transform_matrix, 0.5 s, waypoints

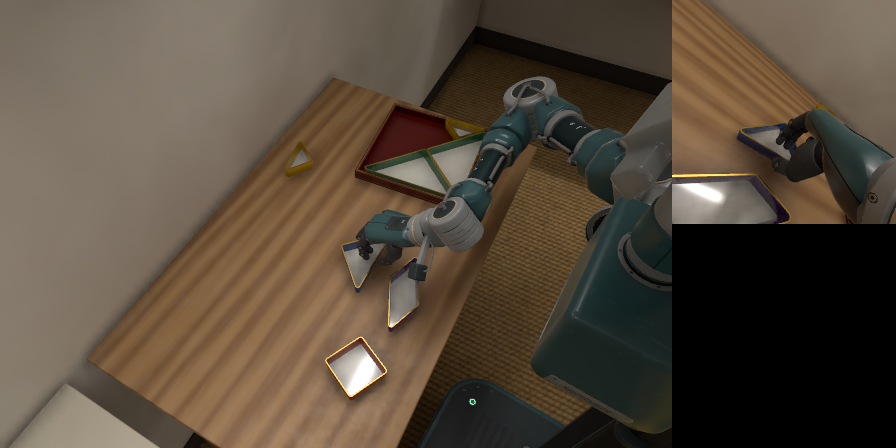R 428 -43 44, 15 2 -99, 98 9 15, 20, tips 15 29 125, 23 64 125, 6 65 125, -10 40 66, -21 39 60. Camera 167 436 908, 35 -47 -81, -83 -56 -3
matrix: -0.092 0.984 0.154 0.428 0.996 0.090 0.017 -0.043 0.003 0.155 -0.988 0.044; gripper: 0.020; thumb: 0.015 0.029 0.125; index: 0.023 0.064 0.125; middle: 0.006 0.065 0.125; ring: -0.010 0.040 0.066; little: -0.021 0.039 0.060

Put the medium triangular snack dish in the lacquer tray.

matrix: -0.091 0.984 0.154 0.429 0.996 0.090 0.017 -0.042 0.003 0.155 -0.988 0.020; gripper: 0.019; thumb: 0.015 0.029 0.124; little: -0.021 0.039 0.059
